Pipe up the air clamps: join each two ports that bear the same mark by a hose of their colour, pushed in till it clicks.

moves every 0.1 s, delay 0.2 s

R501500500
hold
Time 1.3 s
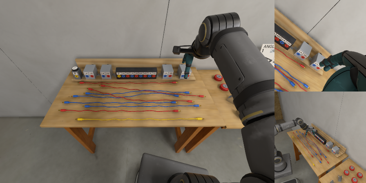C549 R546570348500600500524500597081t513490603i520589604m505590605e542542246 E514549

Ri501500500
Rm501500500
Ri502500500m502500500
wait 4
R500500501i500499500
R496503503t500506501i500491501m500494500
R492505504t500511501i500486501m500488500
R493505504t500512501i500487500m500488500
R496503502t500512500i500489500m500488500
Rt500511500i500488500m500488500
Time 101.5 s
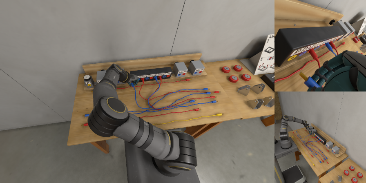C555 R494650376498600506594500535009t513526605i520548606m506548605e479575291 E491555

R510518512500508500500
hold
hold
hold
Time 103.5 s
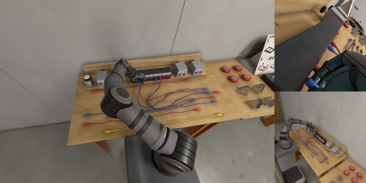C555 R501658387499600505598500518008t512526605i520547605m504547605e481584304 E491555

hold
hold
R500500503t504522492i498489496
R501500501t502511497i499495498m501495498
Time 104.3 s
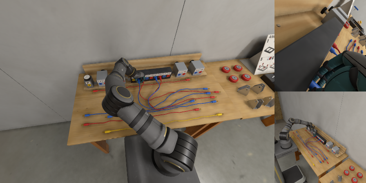C555 R501658388499600505599501517011t512524605i520548605m504548606e481584304 E491555

R500500488507516503500t500497500i500503500m500504500
R501500496504512502500i500503500m500505500
Rt501500500i500504500m501506500
Rm501506500
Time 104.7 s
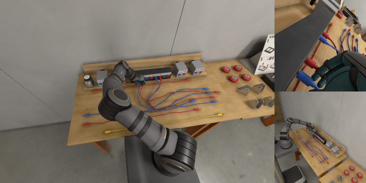C555 R501658383497599513600504500016t511523605i520551605m504551605e479583301 E491555

Rt501502500m502505500
hold
R501500501501501500500t501505500i500497500m501500501
R500500501503505501500t500507500i500495500m500497501
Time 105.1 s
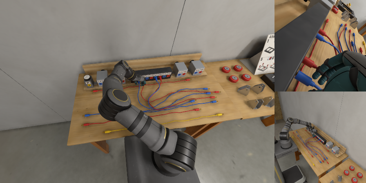C555 R501658382496599514600504497019t512523605i520554605m505555605e479583301 E491555

R500499500505511503500i500495500m500496501
R500499500507515504500t500506500i500495500m500495500
R500500499507516504500t500506500i500495500m500494500
R500500499505511502500t500501500i500494500m500494500
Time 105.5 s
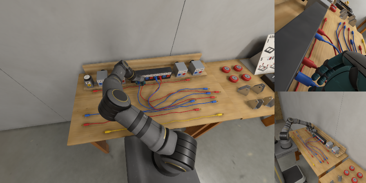C555 R501658383496598518599506489009t512529605i520550605m505552606e479583301 E491555

Ri500496500m500494500
Rt501500499i500500499m500493499
R501500501m500492499
R501500502m500492499
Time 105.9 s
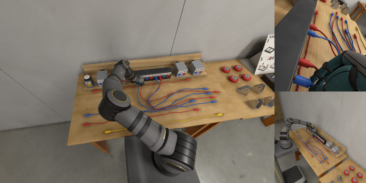C555 R501658382496597524597509478004t512529606i520545606m506547607e479584301 E491555

Rt501510497i499496499m499495497
R501499504500501501500t503524491i497489496m498490493
R500499506t505534483i496484493m497485489
R501499508t506536481i496485493m498483489
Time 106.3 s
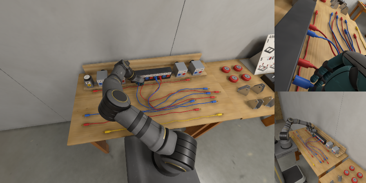C555 R501658383496597524597509478002t512529605i520544605m506544607e479584301 E491555

R500500510
R499500513t506534481
R498501515t505530484i495488494m499484491
R497501516t505525488i496490496m499487493
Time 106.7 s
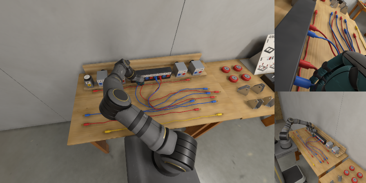C555 R501657384496597524597510476000t511532605i521542605m505544606e479584303 E491555

R496501516t504520491i496493497m500489494
R496501514t503516495i496496499m499491496
Rt502510497i498497499m498494498
Rt501509498
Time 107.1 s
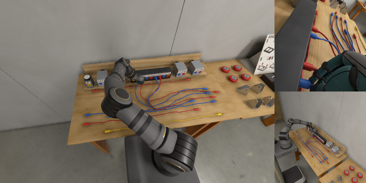C554 R501657386496597523597509476000t512532605i521543605m507544606e480586306 E491555

hold
hold
hold
hold
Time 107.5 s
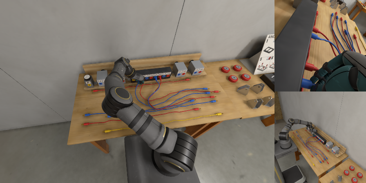C554 R500657387496597523597509476000t510533605i520545606m505546607e480586306 E491555

R501501504501499500500t503508497
R503500498500500500500t503505498i500497499m500496497
R504500497t502497499i500505500m500503498
R504499498t502491500i501512501m500509499
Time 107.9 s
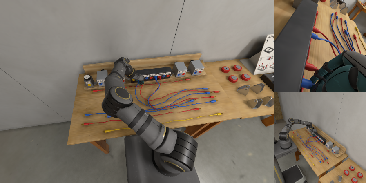C555 R501657386496597523597509476000t511532605i520544606m505546607e480585305 E491555

R504497498t502491500i501512500m500510499
R503495498t502492500i500508500
R502489498t500496500m500505500
R499482497t500499500
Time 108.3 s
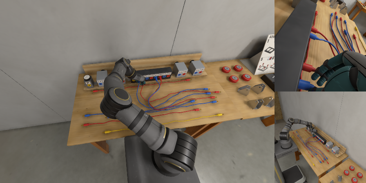C555 R502656384497597523597509476018t513524605i521555606m505554605e480584302 E491555

R490476495501498502500m500501500
R476475492502496503500m500499500
R456479491504493505500
R439485491505492506500e491497478
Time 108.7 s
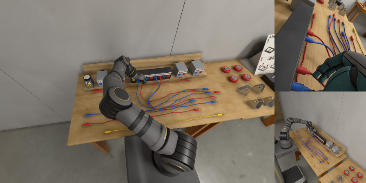C555 R500650383495597524597510477023t513522605i520557606m505558605e480579299 E491555

R427491491506491507500
R422496491506490507500
R421500491505489508500
R421504492505489508500
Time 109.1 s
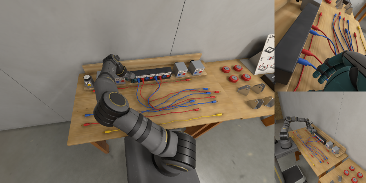C555 R479645380486595529598518487022t513522605i520557606m505557605e477579292 E491555

R422508492504490509500
R423513492504490509500
R427519493504490509500
R434525494504490509500
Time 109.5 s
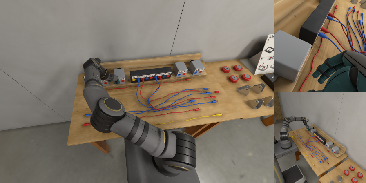C555 R451647377474591532596527501022t513522605i520557606m505557605e474585292 E491555

R452531496503492508500
R470533497502494506500
R487524499501496504500
hold
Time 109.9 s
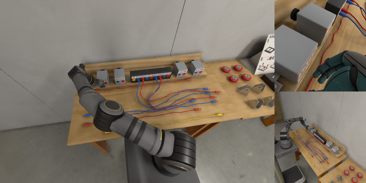C555 R429655374462587532593536512022t513522605i520557606m505557605e473595295 E491555

hold
hold
hold
hold
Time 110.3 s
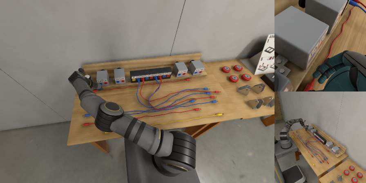C555 R427660374459586531591538515022t513522605i520557606m505557605e473596295 E491555

R500507504
R499513507
R500519507
R500518504
R501514501
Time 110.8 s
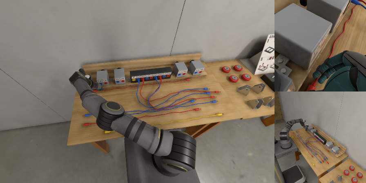C555 R426664376460586531591538515022t513522605i520557606m505557605e474600298 E491555

R500508499
R500506496500500500500
R500505493m500503502
R501505488t498501500m500504503
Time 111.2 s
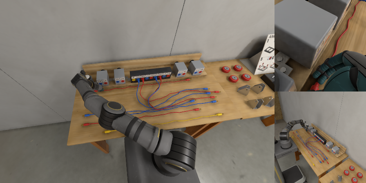C555 R426666376459586532591538515022t514521605i520557606m506554603e474601299 E491555

R502504485m499505503
R502503482m499506503
R503503482m499508504
R503503485m499509504
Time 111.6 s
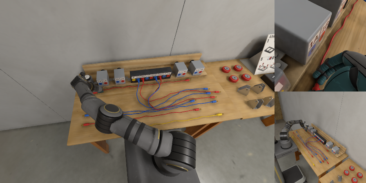C555 R427667372459586532591538515020t512522605i520557606m506552603e472598293 E491555

R503502490m499510504e496497489
R502496494499496499500e497496491
R501489497498491497500m499511504
R500487500497482494500
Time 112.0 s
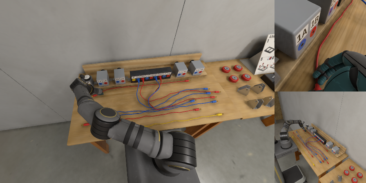C555 R427666368459586532591537516021t512522605i520557606m505555605e471595289 E491555

R501489502497474492500m500502500
R500493503497469491500m501495498
R500495502498467490500m501494498
R500495502499467490500
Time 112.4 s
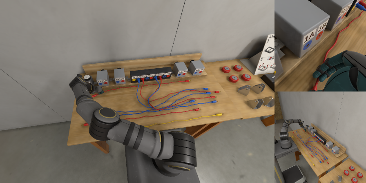C555 R427663368460590518587531539024t512522605i520557606m505561607e471592288 E491555

R500496502500467489500m500498499
R499496502501467490500
R499496501502467490500
R498495501503467490500
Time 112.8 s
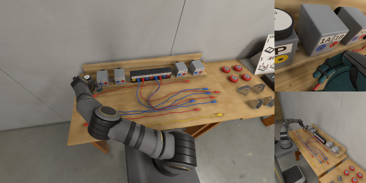C555 R427662368468595503568521570022t512522605i520557606m505557605e472588287 E491555

R498496501504467490500
R498496501505468490500
R498497500505468491500
R497497500506467492500
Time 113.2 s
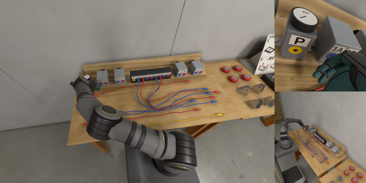C555 R427661368478598496542512590022t512522605i520557606m505557605e473585286 E491555

R497498500507467493500
R496500500508469494500
R496502500507473495500
R497502500505482497500
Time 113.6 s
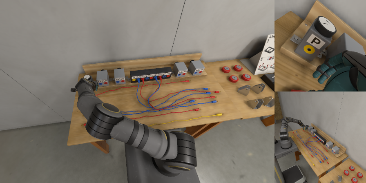C555 R426660368491600499500501600022t512522605i520557606m505557605e475579285 E491555

hold
hold
R501500500
hold
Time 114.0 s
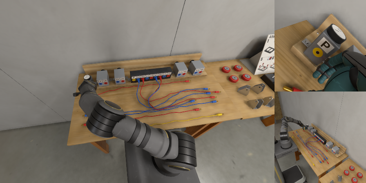C555 R425661368493600502484497599022t512522605i520557606m505557605e476577286 E491555

R501500500499499500500
R501500498499491500500
R500500496499482500500
R500500493500477500500
R499499492500478500500
R499498493500485500500
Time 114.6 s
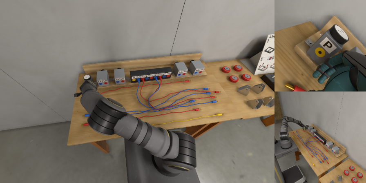C555 R425661367494600500472498596022t512522605i520557606m505557605e479573290 E491555

hold
hold
hold
hold
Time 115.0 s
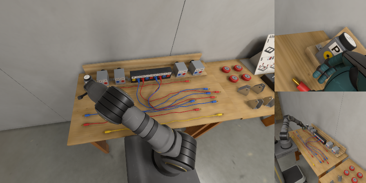C555 R424661364494600499456498590022t512522605i520557606m505557605e483570293 E491555

R501504501
R501509501500499501500
R501515500
R501517500
R501517500500499500500
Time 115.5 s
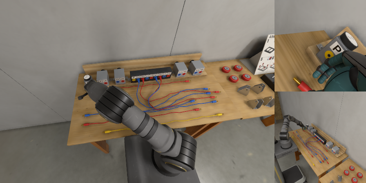C555 R424663365493600499456498590022t512522605i520557606m505557605e482571294 E491555

R501513501
R501508501
hold
hold
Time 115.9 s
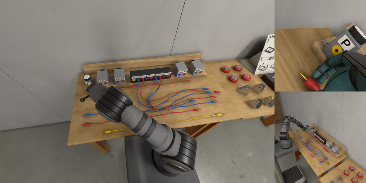C555 R424668365493600499455498589023t512522605i520557606m505557605e481574296 E491555

Rt500504500i500496500m500497500
R501501500500501500500t501506500i500493500m500495500
hold
Rt500507499i500493499m500495500
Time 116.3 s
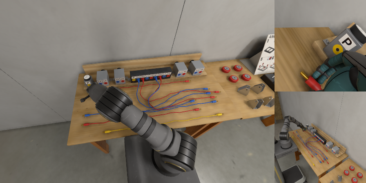C555 R424668365493600499455498589020t512522605i520555606m505555605e481574296 E491555

Rt500507499i500493499m500495500
R501499501500502500500t500505500i500495500m500495500
R502489501500506500500t501505499i499498500m500499500
R504478501500512500500t501511497i498496498m500497498
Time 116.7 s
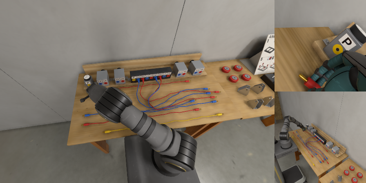C555 R424668365493600499455498589011t512525605i521548606m505550606e481574295 E491555

R507466501500521500500t502517494i498493497m499494497
R512462502500529500500t502518493i498491496m499492496
R518464504500534500500t502518494i498489496m499491496
R524469505500535500500
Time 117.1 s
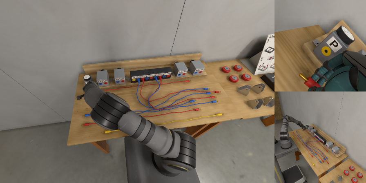C555 R425661365493600500471498596009t513527605i520548606m505550606e480572290 E491555

R531477507500536499500
R536484507500536499500
R539490508500536499500
R540494508500535500500
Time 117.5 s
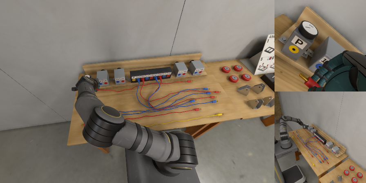C555 R435650367494600503518499598009t512527605i520548606m505549605e476574278 E491555

R541496509499535500500e493514502
R541498509499535500500e494515507
R540499509499535500500
R540501509500535500500
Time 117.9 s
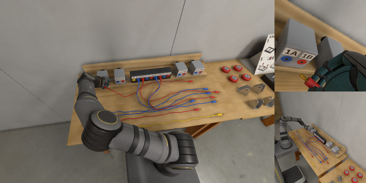C555 R449649370495600504557499582009t512527605i520548606m505549605e474578278 E491555

R540503509500535500500
R540504509500535500500
R538508510499535500500
R536512512499534500500
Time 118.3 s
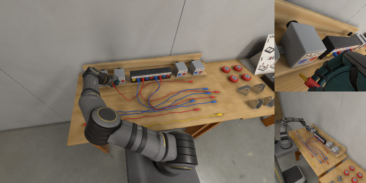C555 R463649373497600506586500551009t512527605i520548606m505549605e473582284 E491555

R528519513499527500500
R520523513500519500500
R511518509
R505510505500504500500t501518493
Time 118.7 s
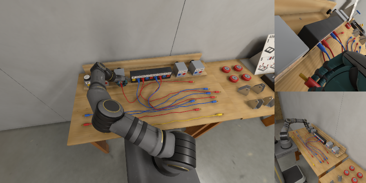C555 R472654376499600506598500521009t512527605i520548606m505549605e474587293 E491555

hold
hold
R501499500
hold
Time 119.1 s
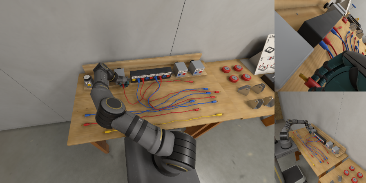C555 R474658378499600506599500515008t512527605i520548606m505549605e475591297 E491555

hold
hold
hold
R500499500
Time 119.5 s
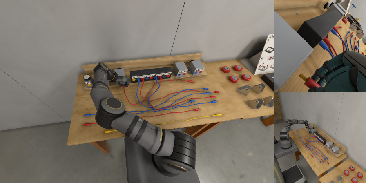C555 R474657378499600506599500516008t512527605i520548606m505549605e475591297 E491555

hold
R500499501
hold
R501499501
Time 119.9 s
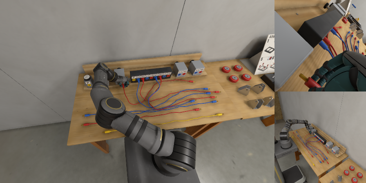C555 R474657378499600506599500516008t512527605i520548606m505549605e475591297 E491555

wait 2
R501499502500504500500t502521493i498489496m500491496
R502500504499507500500t502523492i498488495m500490495
R502500506499507500500t502523491
R501500507
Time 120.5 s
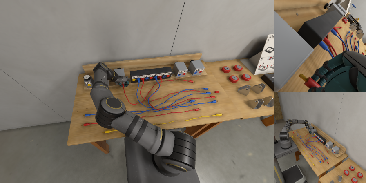C555 R474657379499600506599500514008t512527605i520547606m505549605e475592299 E491555

R500500506
R500499505
R500499505
R500499507
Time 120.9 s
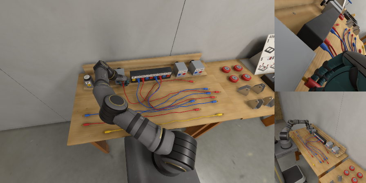C555 R474657381500600505600500509008t511527605i520547606m506549605e477594302 E491555

R499500510
R499500512
R499500510501500501500
Rt505522492i497487495m499489495
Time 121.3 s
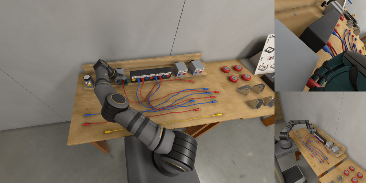C555 R474657383500600505600499509008t511528605i520547606m506549605e478596306 E491555

hold
hold
hold
R500499502500500500500t503513496i498493497m499494497
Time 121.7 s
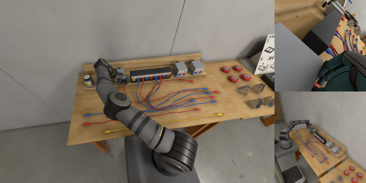C555 R473657385500600506600500508008t510528605i520547606m505549605e479596307 E491555

R501499498501501500500t500501500i500499500m500499500
R501501488503506502500t500499500i500501500m500501500
R501502479506511503500t500499500i500501500m500502500
R501502480505510503500t500499500i500502500m500502500
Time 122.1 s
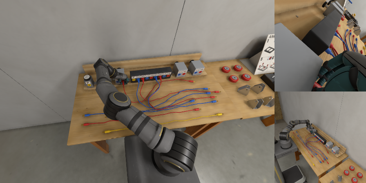C555 R474657384500600506600500508010t510526605i520548606m505550606e478595305 E491555

R501500488t500498500i500502500m500503500
Rt501497500i500506499m500503500
Rt502498499i500505499
Rt502500500
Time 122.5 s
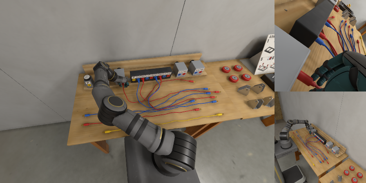C555 R473658378497599512600503498014t510525605i520550606m505552606e476592300 E491555

R501500500501501500500t502506500i500496500m500496500
R501499500504506501500t501506500m500494500
R500499499507512503500t501506500i500495500m500494500
R500499499509516504500t500506500i500494500m500494500
